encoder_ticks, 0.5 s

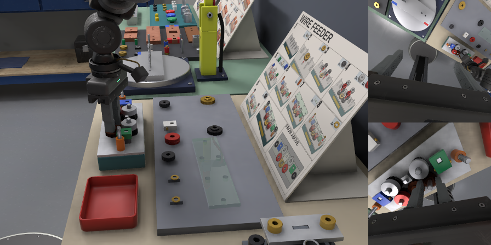R joints 83 46 -115 130 -69 -23 27, 348 -292 73, 0 1 -100, -59 -81 0, 26. L joints 143 -4 -120 95 -50 49 -167, 457 -10 447, 0 0 -100, 0 -100 0, 110. Torso joints 855. Camera 196 -1110 504, 33 82 -47, 93 -38 -2
2989,2571,738,3533,1265,1784,2359,26,3672,2002,684,3131,1481,2611,150,110,855

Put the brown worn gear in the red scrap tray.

2980,2571,737,3525,1270,1777,2351,26,3672,2002,684,3131,1481,2611,150,110,855
